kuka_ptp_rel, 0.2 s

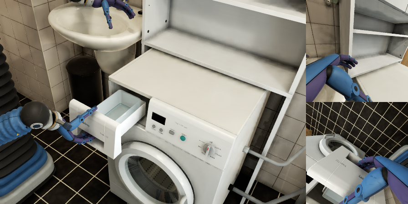R joints 42 16 -37 97 60 -81 149, 750 103 109, 20 96 -19, -4 -19 -98, 115, tips 15 -22 141, 23 109 142, 6 108 142, -11 109 137. L joints 2 73 10 144 18 -98 133, 562 511 328, 78 -1 -63, -11 -99 -13, 116, tips 15 27 139, 23 -111 142, 6 -111 142, -11 -111 137. Torso joints 299. Camera 1349 -429 844, -42 66 -63, 82 56 5

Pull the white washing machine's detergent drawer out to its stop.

R: PTP_REL {A1 -0.02, A2 0.33, A3 0.26, A4 0.24, A5 0.29, A6 -0.19, A7 -0.08}
R: GRIP(115.7)
L: PTP_REL {A1 0.09, A2 0.02, A3 -0.10, A4 0.00, A5 0.01, A6 -0.01, A7 0.02}
